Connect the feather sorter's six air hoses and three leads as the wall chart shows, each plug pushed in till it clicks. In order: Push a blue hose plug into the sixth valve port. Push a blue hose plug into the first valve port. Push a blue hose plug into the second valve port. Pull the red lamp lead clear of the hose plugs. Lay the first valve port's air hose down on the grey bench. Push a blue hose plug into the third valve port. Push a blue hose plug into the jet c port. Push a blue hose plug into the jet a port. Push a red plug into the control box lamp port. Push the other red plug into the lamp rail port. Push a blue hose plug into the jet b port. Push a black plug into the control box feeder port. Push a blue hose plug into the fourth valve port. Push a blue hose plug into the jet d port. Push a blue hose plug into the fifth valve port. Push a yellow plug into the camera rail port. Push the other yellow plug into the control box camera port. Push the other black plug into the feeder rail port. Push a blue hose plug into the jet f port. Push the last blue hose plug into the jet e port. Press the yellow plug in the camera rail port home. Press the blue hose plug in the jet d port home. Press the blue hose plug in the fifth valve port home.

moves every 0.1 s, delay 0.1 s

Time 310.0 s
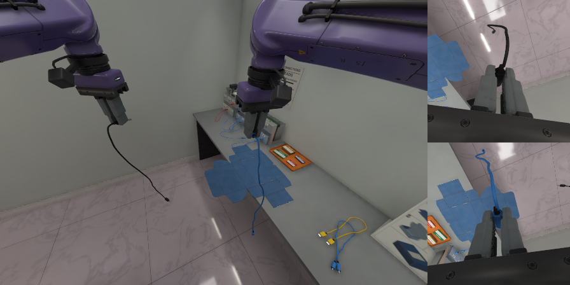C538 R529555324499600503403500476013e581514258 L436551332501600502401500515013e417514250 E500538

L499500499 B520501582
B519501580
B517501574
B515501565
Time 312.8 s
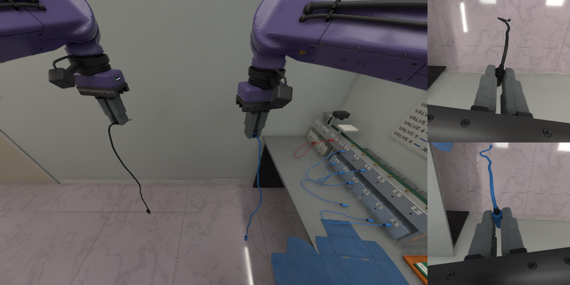C538 R529556323499600502403500476013e581514257 L436551332501600502401500516013e417514249 E500538

B501500498
B501500499
B503500500
B504500500
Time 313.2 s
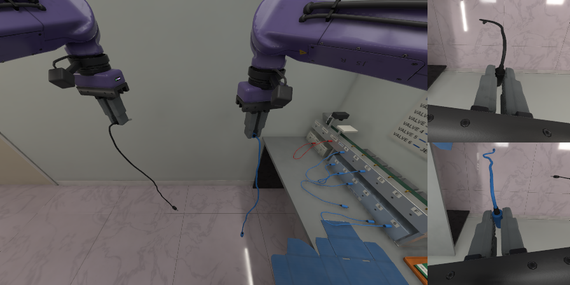C538 R529555324499600503403500476013e581514259 L436551333501600502401500516013e417515251 E500538

B505500500
B506500500
B507500500
B508500500
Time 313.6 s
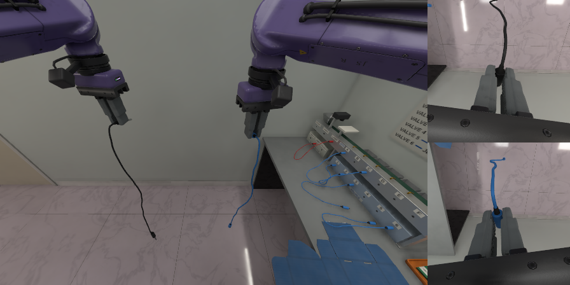C538 R529556324499600503403500476013e581514257 L436551332501600502401500516013e417514250 E500538

B508500500
B509500500
B510500500
B511500500
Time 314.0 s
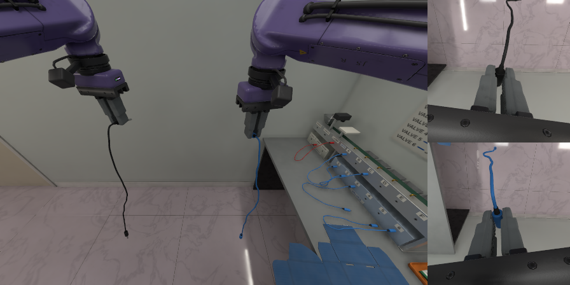C538 R529555324499600503403500476013e581514258 L436551333501600502401500516013e417515250 E500538

B511500500
B511500500
B511500500
B511500500
